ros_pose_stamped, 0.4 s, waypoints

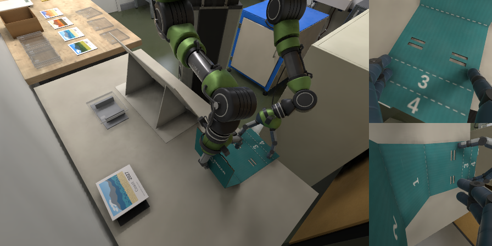R 491 -89 125, -15 39 -91, -35 84 42, 97, tips 0 -66 143, 12 49 147, -12 49 147. L 421 81 21, 47 -48 -74, -75 -66 -5, 119, tips 0 68 146, 12 -67 146, -12 -68 146. Base. Camera 771 -284 654, -61 14 -78, 17 98 5
right_pose: {position: {x: 0.4914, y: -0.0887, z: 0.1245}, orientation: {x: 0.193, y: -0.958, z: -0.209, w: 0.038}}
right_gripper: {position: 0.0972}
right_thumb: {thumb_x: 0.0000, thumb_y: -0.0657, thumb_z: 0.1426}
right_index: {index_x: 0.0115, index_y: 0.0486, index_z: 0.1468}
right_middle: {middle_x: -0.0115, middle_y: 0.0487, middle_z: 0.1469}
left_pose: {position: {x: 0.4210, y: 0.0812, z: 0.0207}, orientation: {x: 0.845, y: -0.394, z: 0.339, w: 0.127}}
left_gripper: {position: 0.1187}
left_thumb: {thumb_x: 0.0000, thumb_y: 0.0683, thumb_z: 0.1458}
left_index: {index_x: 0.0115, index_y: -0.0673, index_z: 0.1464}
left_middle: {middle_x: -0.0115, middle_y: -0.0679, middle_z: 0.1465}
base: {forward: 0.0000, left: 0.0000, turn_left: 0.000}

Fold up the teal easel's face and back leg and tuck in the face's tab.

right_pose: {position: {x: 0.4413, y: -0.0466, z: 0.1020}, orientation: {x: 0.196, y: -0.972, z: -0.127, w: 0.024}}
right_gripper: {position: 0.0805}
right_thumb: {thumb_x: 0.0000, thumb_y: -0.0383, thumb_z: 0.1464}
right_index: {index_x: 0.0115, index_y: 0.0489, index_z: 0.1468}
right_middle: {middle_x: -0.0115, middle_y: 0.0490, middle_z: 0.1469}
left_pose: {position: {x: 0.4196, y: 0.0797, z: 0.0114}, orientation: {x: 0.846, y: -0.395, z: 0.338, w: 0.119}}
left_gripper: {position: 0.1119}
left_thumb: {thumb_x: 0.0000, thumb_y: 0.0682, thumb_z: 0.1462}
left_index: {index_x: 0.0115, index_y: -0.0676, index_z: 0.1472}
left_middle: {middle_x: -0.0115, middle_y: -0.0675, middle_z: 0.1469}
base: {forward: 0.0001, left: -0.0001, turn_left: 0.000}
